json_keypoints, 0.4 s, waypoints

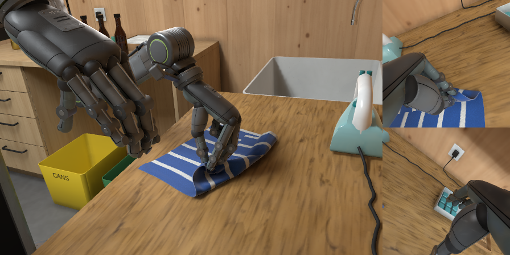R 679 -202 226, 0 0 -100, 100 0 0, 114, tips 18 -13 147, 25 124 148, 5 125 149, -15 125 145, -33 123 122. L 727 37 45, -7 -24 -97, -99 -12 10, 0, tips 18 -45 148, 29 -58 149, 7 -58 150, -12 -51 66, -26 -50 60. Camera 961 -512 410, -40 81 -43, 91 41 -7
{"right": {"points": [679.6, -202.4, 345.8, 612.3, -202.3, 225.9, 746.5, -202.4, 225.7], "thumb": [17.7, -12.6, 147.0], "index": [25.1, 124.1, 148.4], "middle": [4.7, 124.6, 149.1], "ring": [-14.9, 125.1, 144.7], "little": [-33.4, 122.9, 122.4]}, "left": {"points": [735.4, 66.1, 161.4, 717.2, 35.5, 46.4, 737.0, 37.9, 44.4], "thumb": [17.8, -44.7, 148.4], "index": [29.2, -57.7, 149.0], "middle": [7.3, -57.9, 149.6], "ring": [-11.9, -50.9, 66.4], "little": [-26.1, -49.9, 60.2]}}

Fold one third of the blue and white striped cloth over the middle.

{"right": {"points": [679.9, -202.6, 345.4, 612.7, -202.6, 225.5, 746.9, -202.7, 225.4]}, "left": {"points": [751.0, 53.3, 156.6, 733.2, 25.9, 40.7, 753.0, 27.7, 38.9], "thumb": [19.0, -61.4, 142.8], "index": [26.3, -51.6, 146.3], "middle": [6.8, -50.5, 145.8], "ring": [-12.2, -51.2, 66.5], "little": [-25.3, -49.1, 60.7]}}
